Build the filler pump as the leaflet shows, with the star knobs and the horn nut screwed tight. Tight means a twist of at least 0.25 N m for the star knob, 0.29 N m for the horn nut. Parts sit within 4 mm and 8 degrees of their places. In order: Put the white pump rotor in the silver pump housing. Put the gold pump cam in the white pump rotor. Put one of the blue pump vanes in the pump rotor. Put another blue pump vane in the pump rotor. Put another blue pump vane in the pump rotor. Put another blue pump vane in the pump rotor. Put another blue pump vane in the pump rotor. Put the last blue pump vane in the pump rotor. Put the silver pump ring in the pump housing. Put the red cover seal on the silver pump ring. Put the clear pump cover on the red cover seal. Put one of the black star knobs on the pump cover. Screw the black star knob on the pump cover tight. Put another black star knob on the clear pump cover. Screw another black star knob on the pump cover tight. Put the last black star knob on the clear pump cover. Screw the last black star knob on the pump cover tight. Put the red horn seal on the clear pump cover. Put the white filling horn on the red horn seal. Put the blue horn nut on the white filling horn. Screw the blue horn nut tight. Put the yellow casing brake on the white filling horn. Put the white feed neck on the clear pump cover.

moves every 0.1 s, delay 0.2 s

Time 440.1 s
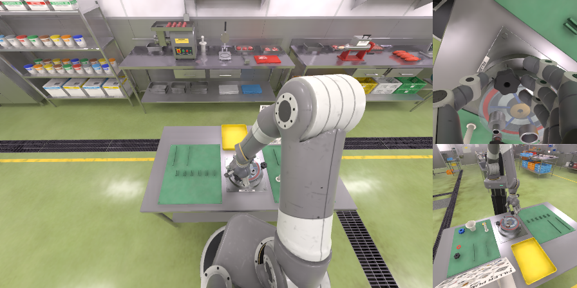C553 R532703334500600499436501577050t500462675i530535678m500536678r470536678e542544295

R500500501500451500500e514502502
R500500501500451500500
R501500501500451500500
R501500501500451500500
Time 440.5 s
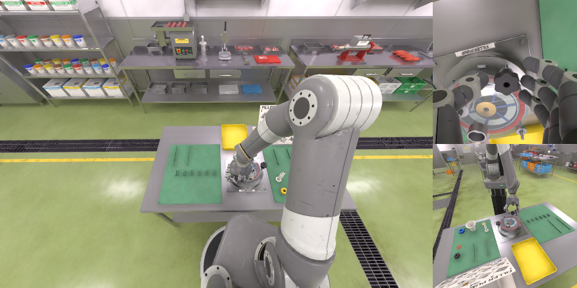C553 R532703335501600500401501511050t500462675i530535678m500536678r470536678e549544296

R500499501500453500500
R499499501500461500500
R499500501500472500500
R500500500500486500500
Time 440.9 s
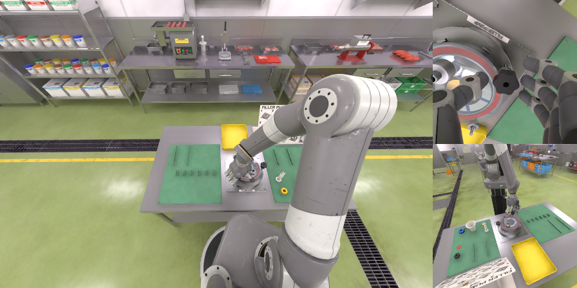C553 R532702336501600500417501444050t500462675i530535678m500536678r470536678e556545297

R500500500
R500500500
hold
hold
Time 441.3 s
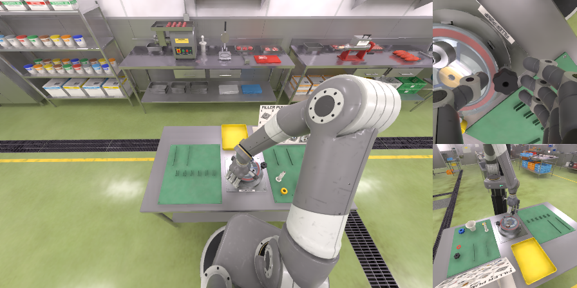C553 R532703336501600500425501434050t500462675i530535678m500536678r470536678e557546298

hold
hold
hold
hold
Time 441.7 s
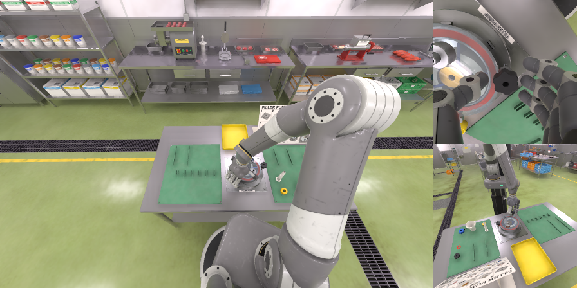C553 R532703336501600500424501435050t500462675i530535678m500536678r470536678e557546298

hold
hold
Rt500502500i500498500m500498500r500498500
Rt500510500i500489500m500490500r500490500
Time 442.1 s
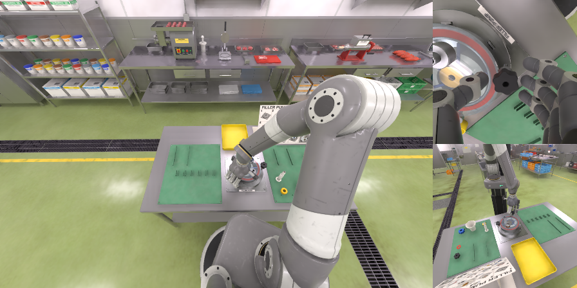C553 R532703336501600500424501435050t500462675i530535678m500536678r470536678e557546298

Rt500511500i500488500m500489500r500488500
Rt500511500i500490500m500489500r500489500
Rt500501500i500501500m500500499r500501500
Rt500507497i500500499m500496498r500500499
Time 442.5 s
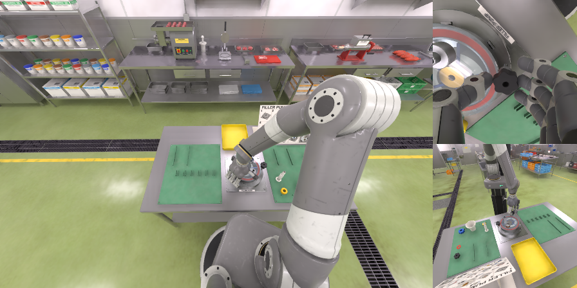C553 R532703336501600500424501435034t500471676i530524678m500528679r470525678e557546298

Rt500514494i500496497m500492497r500497498
Rt500516493i500493497m500490497r500494497
Rt500512496i500496499r500496499
Rt500513495i500498499m500489497r500497499
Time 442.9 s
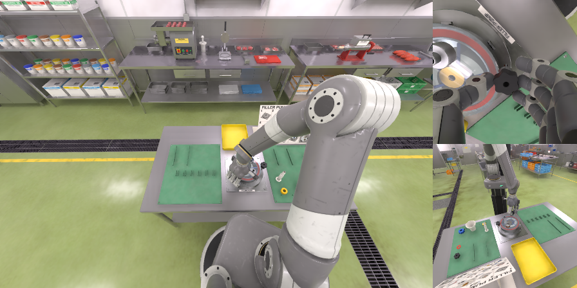C553 R532703336501600500424501435032t500473674i530521676m500529678r470522676e557546297

Ri500499500r500499500
R499499499500500500500t500516495i500495500m500485497r500496500
Ri500496500
Rt500517495r500496500
R499499499500507500500t500517494i500497499m500483496r500497499
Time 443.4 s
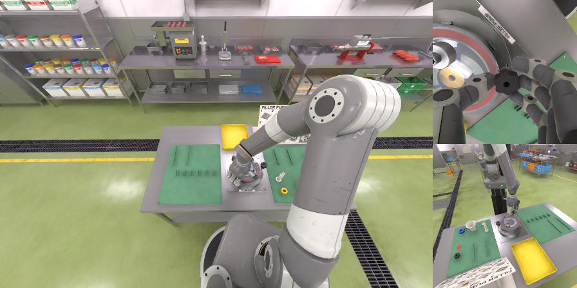C553 R532703337500600500424500434032t500474674i530516675m500530678r470518676e557546298

R499500498500516500500r500497499
R499500498500527500500
R499500498500537500500t500516494i500499500r500499500
R499500498500542500500t500516495
